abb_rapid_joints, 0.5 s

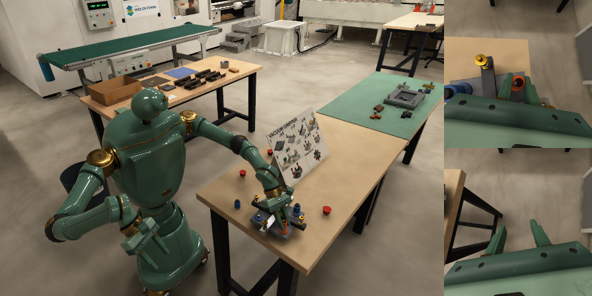R joints 81 57 -44 101 -141 105 -16, 602 -321 196, 54 18 -82, 31 -95 0, 50. L joints 90 16 -68 52 -143 76 -2, 766 139 87, 56 -15 -82, -25 -97 1, 23. Torso joints 256. Base. Camera 1145 -553 953, -60 59 -55, 72 69 -5
T_ROB_R: MoveAbsJ [80.7,56.6,-44.2,101.0,-140.9,105.2,-15.9], vmax, fine, tool0;
T_ROB_R: g_MoveTo 49.7;
T_ROB_L: MoveAbsJ [90.2,15.9,-67.6,51.9,-142.6,76.1,-1.5], vmax, fine, tool0;
T_ROB_L: g_MoveTo 22.7;
Set_torso [256.4];
Set_base [0.0,0.0,0.0];

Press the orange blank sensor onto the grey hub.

T_ROB_R: MoveAbsJ [80.8,56.5,-44.2,100.9,-140.9,105.2,-15.9], vmax, fine, tool0;
T_ROB_L: MoveAbsJ [89.1,15.8,-67.6,51.6,-142.6,74.9,-1.2], vmax, fine, tool0;
T_ROB_L: g_MoveTo 0.0;
Set_base [0.0,0.1,0.0];
